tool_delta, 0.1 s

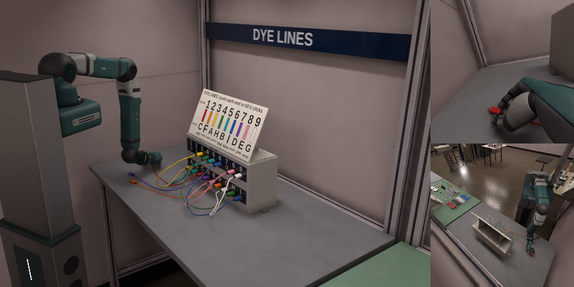R -314 722 1774, -26 61 75, 95 1 32, 8, tips 15 31 125, 15 65 126, 6 43 75. Base. Camera 737, 0 34 94, 100 1 0

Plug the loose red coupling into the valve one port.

R497501504500500500493t500505500i500493500m500500500
